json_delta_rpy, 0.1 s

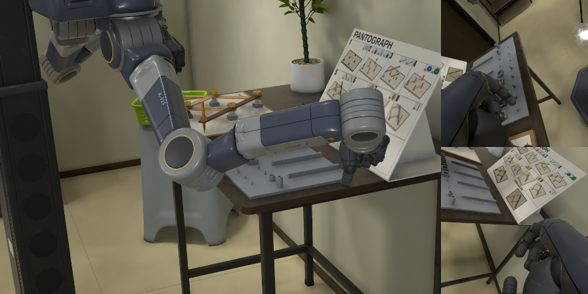R 359 -522 134, 6 30 -95, 70 67 26, 16, tips 18 25 107, 17 69 107, 6 43 74, -10 40 66, -22 39 60. L 303 218 168, -2 -5 -100, -6 100 -5, 39, tips 15 -9 124, 15 -84 125, 7 -44 74, -10 -40 66, -21 -39 59. Base. Camera -366 -1539 629, 40 86 -33, 90 -44 -6

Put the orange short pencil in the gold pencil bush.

{"left": {"position": {"x": -13.9, "y": 3.0, "z": 4.2}}}
